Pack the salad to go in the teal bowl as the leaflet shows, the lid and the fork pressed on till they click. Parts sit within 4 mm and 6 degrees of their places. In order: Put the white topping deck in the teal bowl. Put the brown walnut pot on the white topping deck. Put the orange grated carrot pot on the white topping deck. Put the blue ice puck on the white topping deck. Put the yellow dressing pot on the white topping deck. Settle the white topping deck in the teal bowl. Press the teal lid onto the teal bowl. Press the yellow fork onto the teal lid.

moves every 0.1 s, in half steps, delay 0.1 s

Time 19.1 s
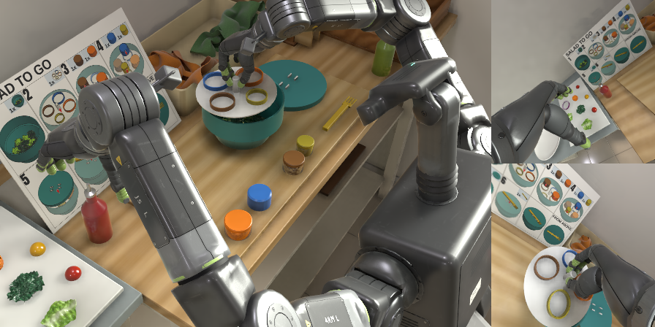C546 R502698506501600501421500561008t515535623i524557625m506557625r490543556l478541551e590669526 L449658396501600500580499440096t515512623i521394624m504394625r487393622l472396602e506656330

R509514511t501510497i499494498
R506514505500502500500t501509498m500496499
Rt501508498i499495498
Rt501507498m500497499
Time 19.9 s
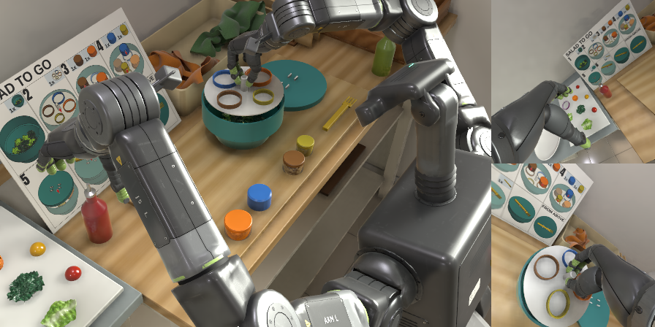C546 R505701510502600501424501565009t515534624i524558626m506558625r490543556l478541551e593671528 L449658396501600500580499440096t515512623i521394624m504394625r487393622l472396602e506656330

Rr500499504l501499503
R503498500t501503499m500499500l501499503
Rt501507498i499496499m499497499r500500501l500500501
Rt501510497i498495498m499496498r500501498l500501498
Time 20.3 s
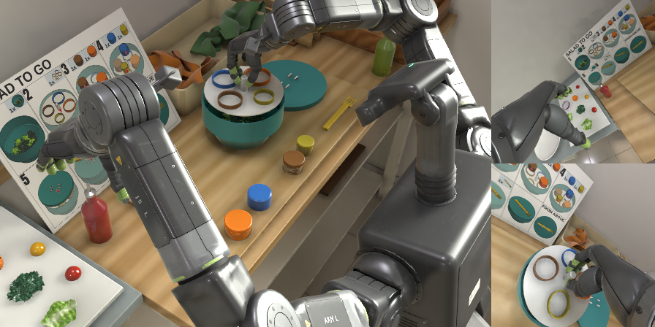C546 R505701510502600501424501565010t515533624i524557625m507558625r490541560l479540555e593671528 L449658396501600500580499440096t515512623i521394624m504394625r487393622l472396602e506656330

hold
R500500500496506496500r500501497
R497504500492510491500t501510497i499494498m500496498r500501497l500501498
R497512500492510491500t501512496i499493498m500495498
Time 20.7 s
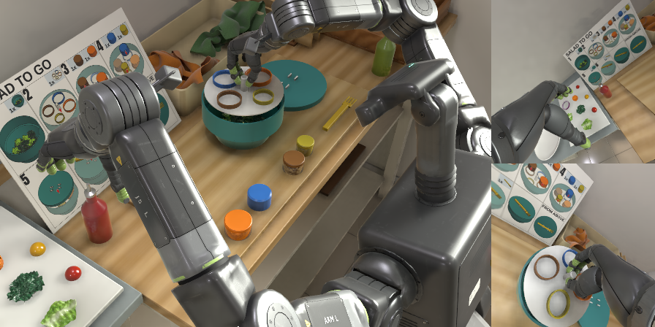C546 R505702510503600500425502566008t515534624i523557625m506557625r490542558l479541553e592671527 L449658396501600500580499440096t515512623i521394624m504394625r487393622l472396602e506656330

R499518501t501513496
R502522504499502499500
R504522504t501511497
R504526501503500503500t501510497
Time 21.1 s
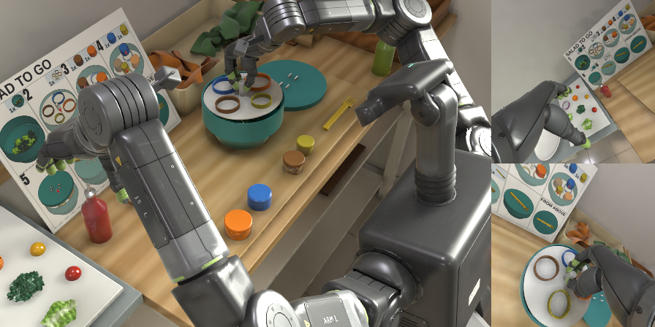C546 R504706510507600496429508570007t515535624i524557625m506558625r490543556l478542551e590672527 L449658396501600500580499440096t515512623i521394624m504394625r487393622l472396602e506656330

R505532497506500508500t501508497i499494498m500496498
R505536497506500508500t501508498i499495499m500496499
R505534497505500507500t501507498i499496498m500497499
R504526498
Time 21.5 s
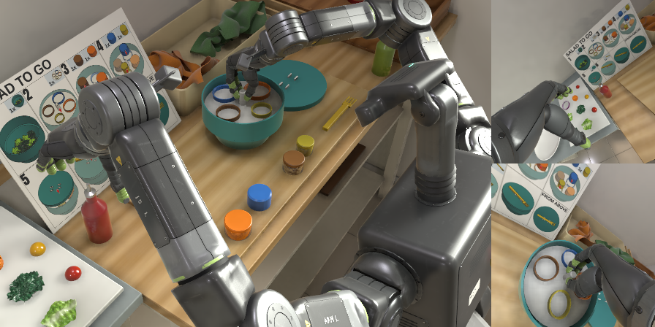C546 R504712510503600499428503570008t514535624i524557625m506558625r490543556l478542551e591675529 L449658396501600500580499440096t515512623i521394624m504394625r487393622l472396602e506656330

R503516500501500501500t501505499i499497499m500498499
R503506500r500500501
Rt501506499i499496499m500497499
hold
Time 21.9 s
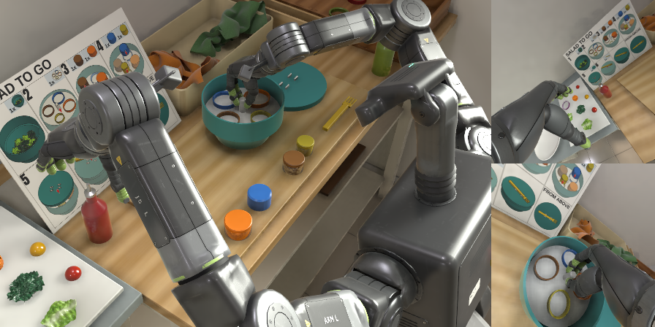C546 R504717510502600501428501570009t515534624i524557626m506558625r490543556l478542551e591676530 L449658396501600500580499440096t515512623i521394624m504394625r487393622l472396602e506656330

Rt501504499i499497499m500498499l500499501
Rt501503499r500499501l501499502
R503498500501500501500t500502499i499498499m500499499r500499502l501499503
R504498498503498503500t500501500i500499500r500499503l501499503
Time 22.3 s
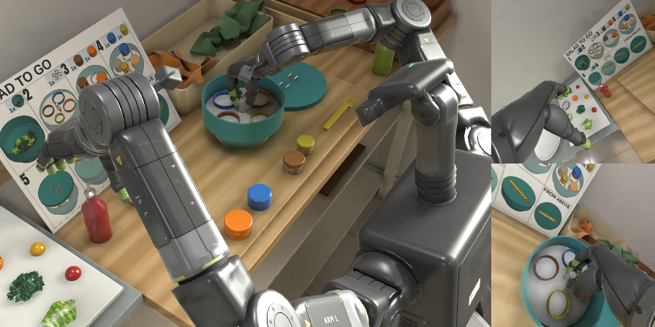C546 R505717510502600501428501570009t515534624i524557625m506558625r490543558l478541552e591676530 L449658396501600500580499440096t515512623i521394624m504394625r487393622l472396602e506656330

R504500498504498504500r500499503l500499503
R503502500t500505498i499497499
R501504501t500504499i499498499
Rt500503499
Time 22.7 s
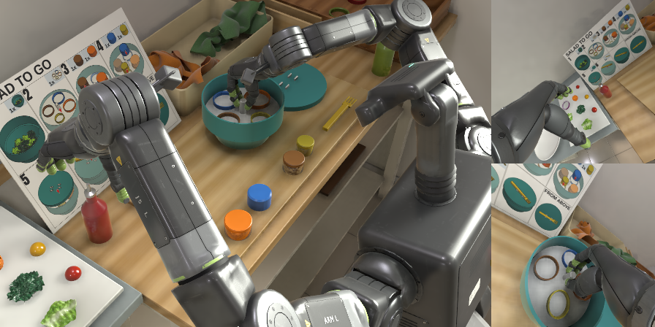C546 R505717510500600503428498569010t515533624i524557626m506558625r490541561l479540556e592676530 L449658396501600500580499440096t515512623i521394624m504394625r487393622l472396602e506656330

Rt500501500i500499500
Rt501500500i501500500m500500501
Rt500499500i500501500m500501500
Rt500498500i500502500m500502500
Rt500498500i500503500m500503500
Rt500497500i500503500m500504500
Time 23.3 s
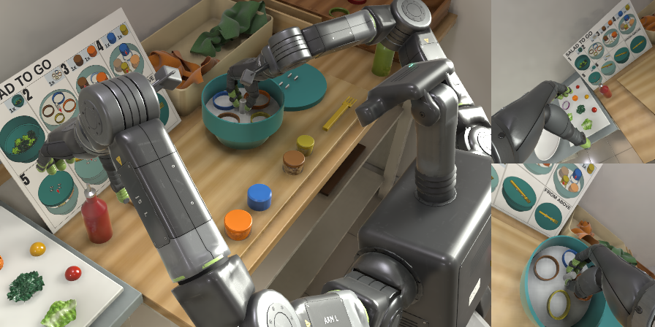C546 R504718510500600503428498569013t515531624i524559626m506559625r490541561l479540556e592677530 L449658396501600500580499440096t515512623i521394624m504394625r487393622l472396602e506656330

Rt500492500i500510500m500509500r500500502l500500501
Rt500494500m500508500l500500502
Rr500499503l500499502
Rr500500502l500500502
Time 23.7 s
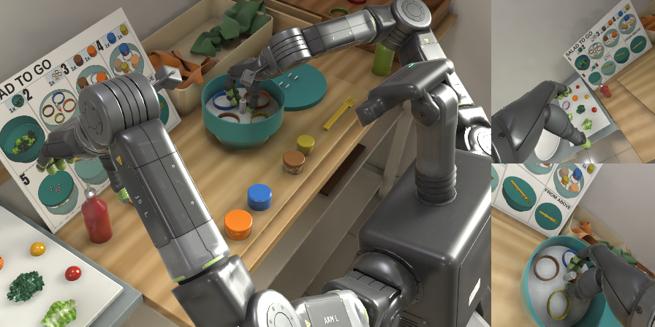C546 R504718510500600503428498569028t515525624i524568625m506568625r490541563l478540557e592677530 L449658396501600500580499440096t515512623i521394624m504394625r487393622l472396602e506656330

Rr500499502
hold
Rr500500501l501500501
hold
R503490500
R501478499
R505460494
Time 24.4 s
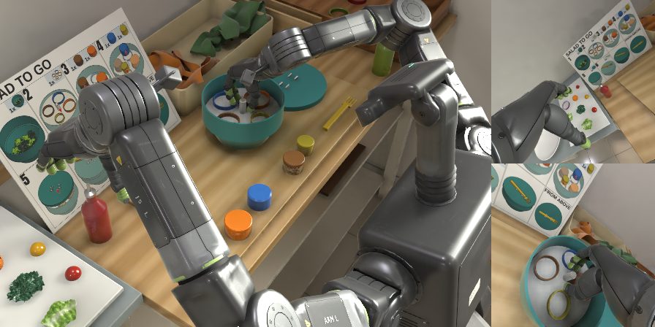C546 R504717510500600503428498569030t515524624i524569626m506569625r490540566l479539560e592677530 L449658396501600500580499440096t515512623i521394624m504394625r487393622l472396602e506656330

R513440488
R532442470t500495500i500505500m500505500
R555462445499500499500t500489500i500511500m500511500e519468490
R571484424t501484500i500515500m500516500e521470492
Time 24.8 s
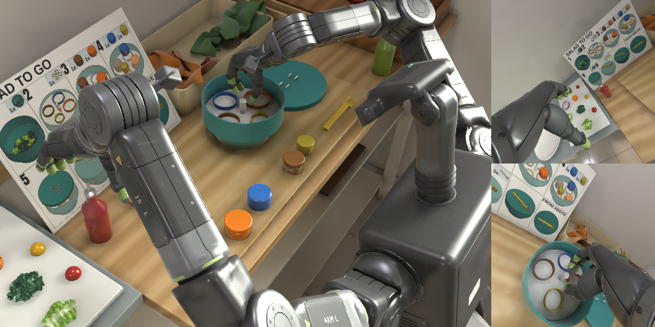C546 R507707507500600503428498569032t514523624i524570626m506570625r490540566l479539560e593672529 L449658396501600500580499440096t515512623i521394624m504394625r487393622l472396602e506656330

R576492415499500499500t501485500i500514500m500515500e516472491
R577500414e511476488
R576504415497500497500m500504500e506476484
R565526430e499486489
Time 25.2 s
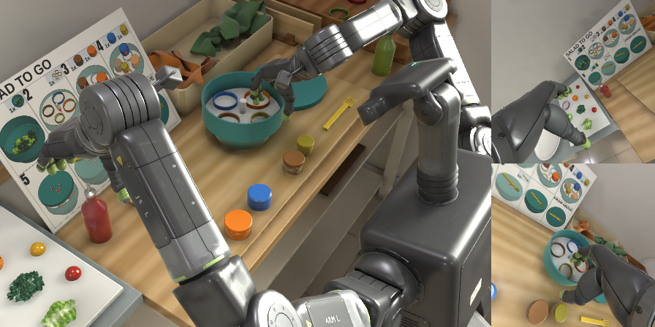C546 R522705490500600502428499569066t515506625i524587626m506588625r490540566l479539560e597666526 L449658395501600500580499440096t515512623i521394624m504394625r487393622l472396602e506656330

R545554452e491502498
R528570474e485514505
R514566491
R507544498
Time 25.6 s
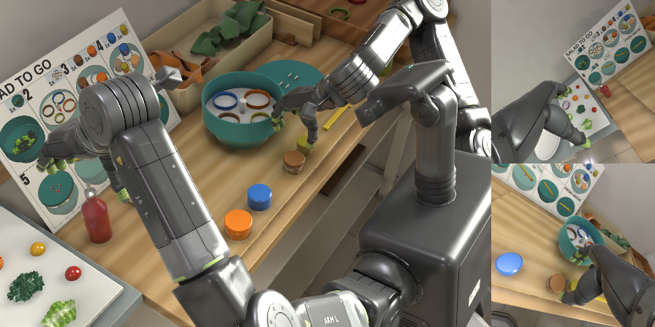C546 R532715479501600502428500569069t515505624i524588626m506589625r490540566l479539560e596665526 L449658395501600500580499440096t515512623i521394624m504394625r487393622l472396602e506656330

R504528501
R503512503
hold
R503500500
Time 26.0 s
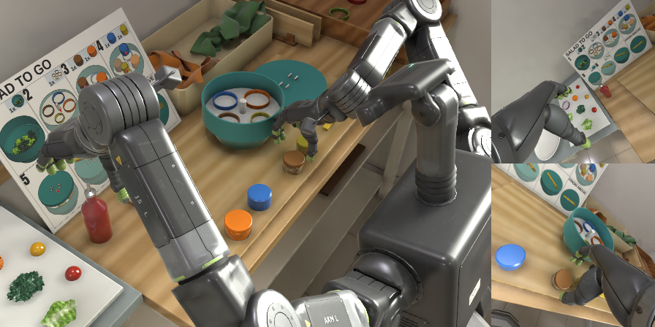C546 R533722479502600501428500569069t515505624i524588626m506589625r490540566l479539560e594668527 L449658396501600499580499440096t515512623i521394624m504394625r487393622l472396602e506656330

hold
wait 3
R501510501
R501524501
R504534501
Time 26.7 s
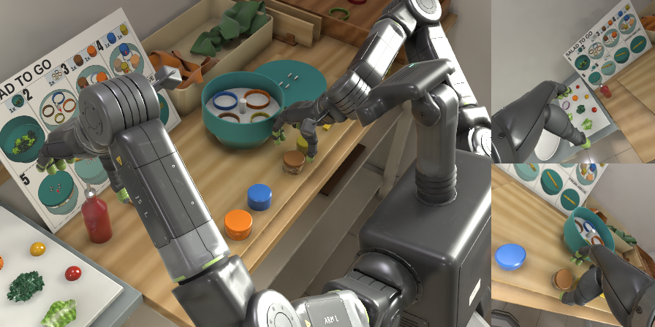C546 R533723479502600501428500569069t515505624i524588626m506589625r490540566l479539560e594669527 L449658395501600500580499440096t515512623i521394624m504394625r487393622l472396602e506656330

R504536501
R503530500499500501500
R503520500
hold
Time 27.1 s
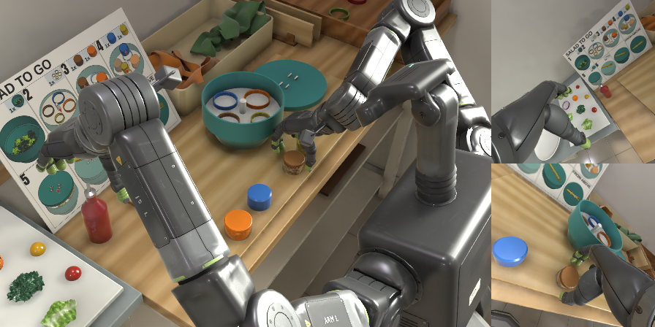C546 R533731479501600501428500569069t515505624i524588626m506589625r490540566l479539560e592672528 L449658396501600500580499440096t515512623i521394624m504394625r487393622l472396602e506656330

R503500500
hold
Rt500506500i500495500m500494500
Rt500511500i500490500m500489500
Rt500512500i500489500m500488500
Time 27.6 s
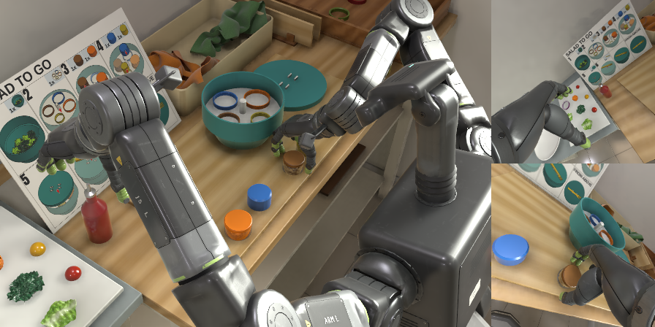C546 R533732479501600501428500569067t515506624i524587626m506588626r490540566l479539560e591673528 L449658396501600500580499440096t515512623i521394624m504394625r487393622l472396602e506656330

Rt500511500i500488500m500488500
Rt500508500i500495500m500495500
Rt500498500m500499500
Rt500504499i499498499m500497499l500500499
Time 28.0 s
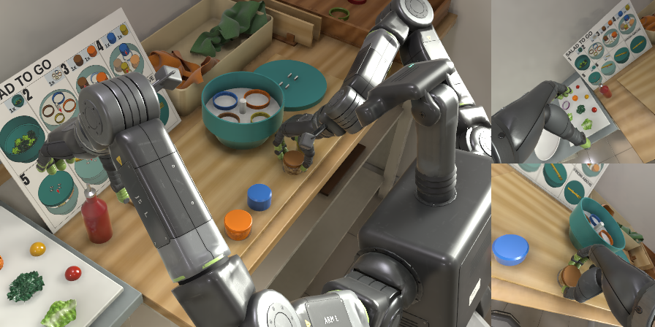C546 R533732479501600501428500569043t515517625i524574626m506575626r490540566l479539560e591673528 L449658396501600500580499440096t515512623i521394624m504394625r487393622l472396602e506656330

Rt500509498i499495499m500494498r500500497l500500497
Rt501514498i499494499m500493498
Rr500500497
Rt501515498i499493499m500492498r500500497l500500498
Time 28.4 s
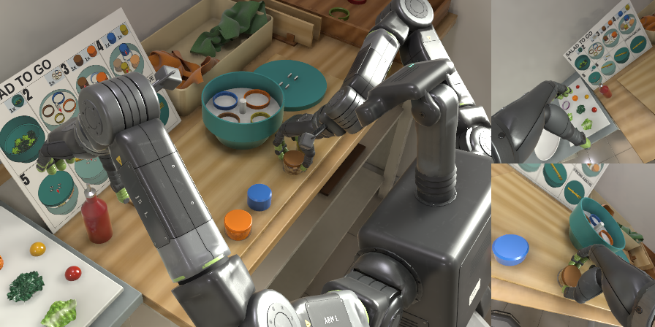C546 R533732479501600501428501569041t515518624i524573625m506574625r490540564l479540557e591673528 L449658396501600500580499440096t515512623i521394624m504394625r487393622l472396602e506656330

Ri499492499l500500498
Rm500491498r500500497l501501498
Rr500500497l501501498
hold
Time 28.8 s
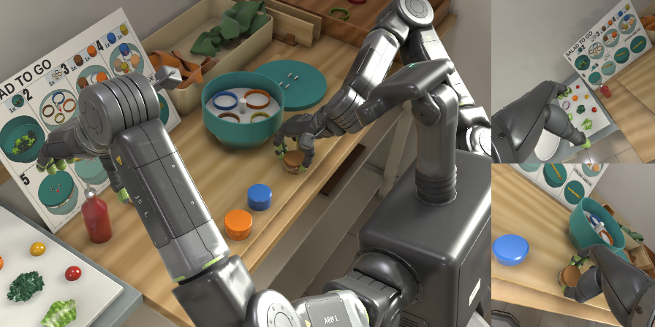C546 R533732479501600501428500569040t516518624i523573625m506574625r491540561l479540555e591673528 L449658396501600500580499440096t515512623i521394624m504394625r487393622l472396602e506656330

Rt500515497i500493499m500492498r499501497l500500498
R503492500
R503480500
R500456500r500501499l500501499
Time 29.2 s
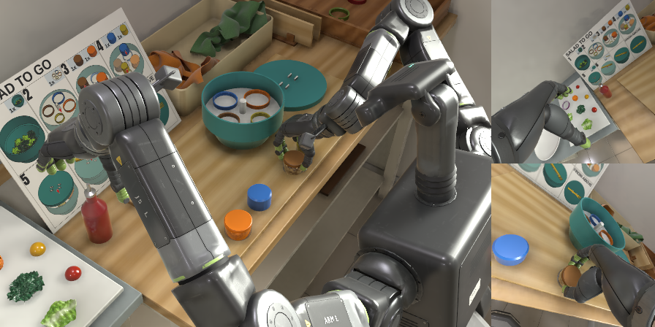C546 R533731479501600501428501569040t515518624i524573626m506574625r490541557l479540552e592672528 L449658396501600500580499440096t515512623i521394624m504394625r487393622l472396602e506656330

R500430500e519466488
R496410502
R488396508r500501499l500501499
R470402519499498499500
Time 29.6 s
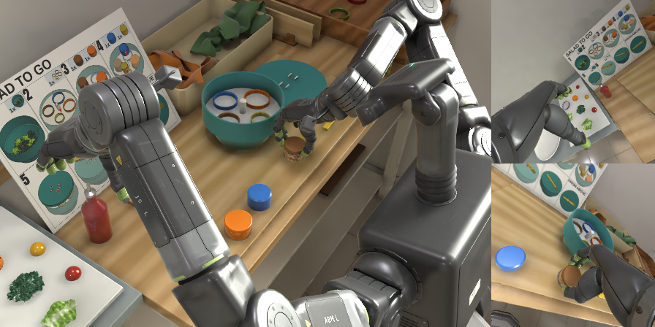C546 R532719479501600501428500569040t515518624i524573626m506574625r490542557l479541552e595667526 L449658396501600500580499440096t515512623i521394624m504394625r487393622l472396602e506656330

R445418531500496500500
R426444544500496500500
R415468553500496500500
R411488555500494500500e464512492
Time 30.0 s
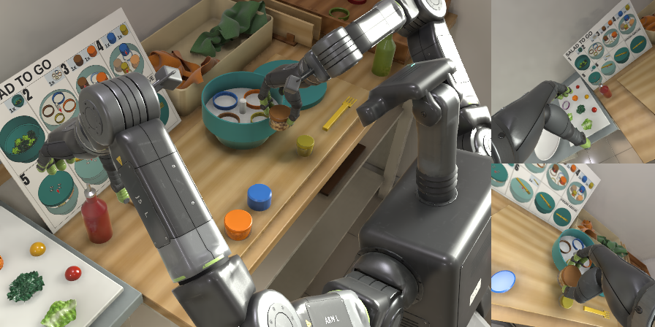C546 R521702485502600500427501568040t515518624i524573626m506574625r490542556l478542551e594664524 L449658396501600500580499440096t515512623i521394624m504394625r487393622l472396602e506656330

R407498556501494501500
R415512550
R436534539500496503500
R459544525
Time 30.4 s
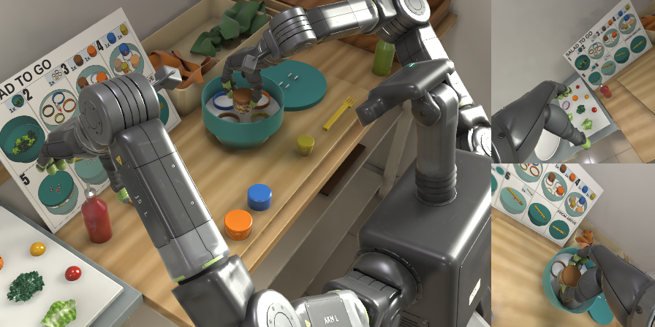C546 R500702497503600500424502565040t515518624i524573626m506574625r490542556l478542551e584669522 L449658396501600500580499440096t515512623i521394624m504394625r487393622l472396602e506656330

R480544514
R495534506t502515498r499501500
R501524501501500501500
R503512500
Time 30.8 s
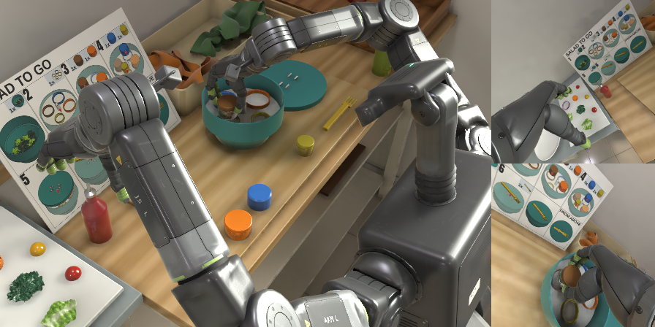C546 R496710499502600500423502564040t515518624i524573626m506574625r490543556l478542551e582672523 L449658396501600499580499440096t515512623i521394624m504394625r487393622l472396602e506656330

hold
R503500500
hold
hold
hold
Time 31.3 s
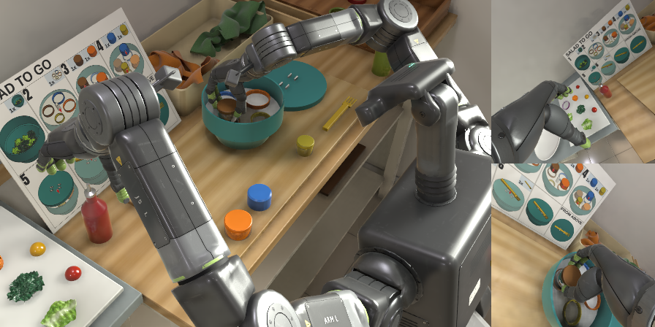C546 R496712499502600501423501564040t516518625i524573626m506574625r489543556l478542551e582673524 L449658396501600500580499440096t515512623i521394624m504394625r487393622l472396602e506656330

R503504503
R503508503
R504512504
R503514503
R504514501
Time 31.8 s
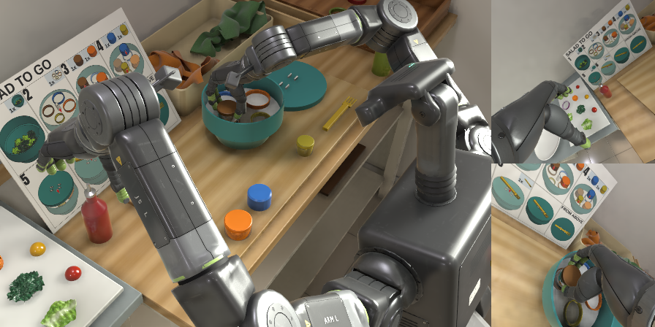C546 R496714500502600501423501564040t516518625i524573626m506574625r489543556l478542551e582674525 L449658396501600500580499440096t515512623i521394624m504394625r487393622l472396602e506656330

R504512501
R504510501
R503508500
hold
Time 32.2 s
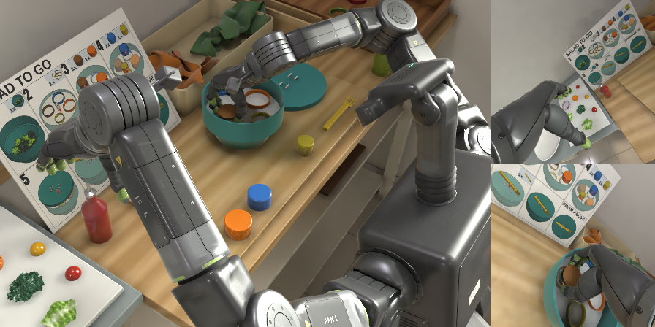C546 R496717500502600501423501564040t516518625i524573626m506574625r489543556l478542551e583675525 L449658396501600500580499440096t515512623i521394624m504394625r487393622l472396602e506656330

R503500500
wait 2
Rt500507499i499496499m500496499
Rt501500500i500500501m500499500
Rt500499500i500501500m500501500
Rt500499500i500502500m500502500
Rt500498500i500502499m500503500
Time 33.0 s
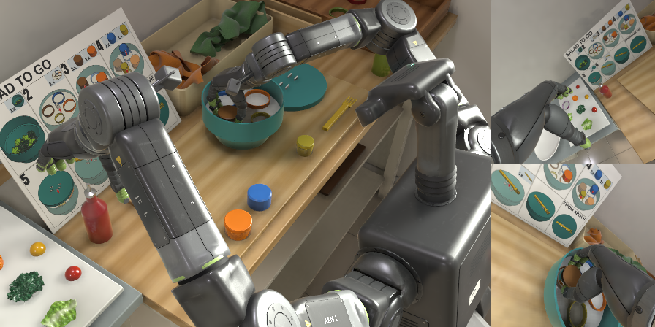C546 R496717500502600501423501564044t516516625i524574626m506575626r489543556l478542551e582676525 L449658396501600500580499440096t515512623i521394624m504394625r487393622l472396602e506656330

Rt500498500i500503500m500503500
Rt499493500i500509500m500508500r500499504l500498503
Rt499495500l500499503
Rr500498507l500499503
